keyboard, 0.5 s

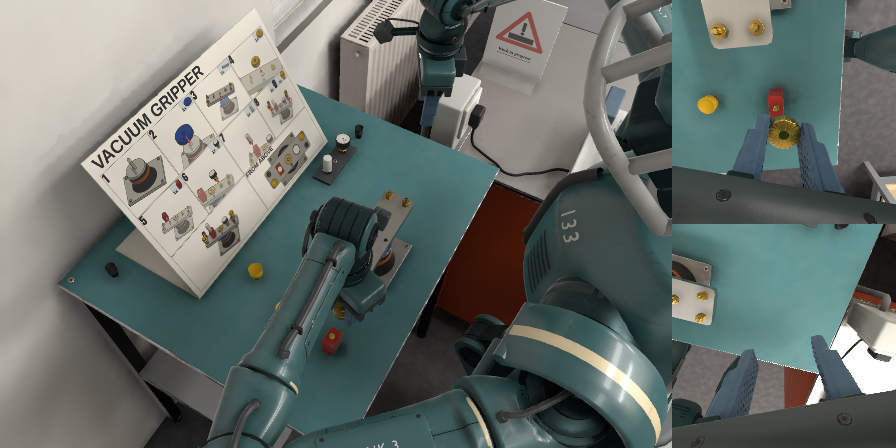R 158 689 713, 0 100 0, 3 0 100, 50. L 18 765 375, 0 100 -1, 67 -1 -74, 27. Base. Camera 892, 1 82 57, 100 -1 0

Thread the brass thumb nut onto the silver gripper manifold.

L> d37 r4 w96 x5
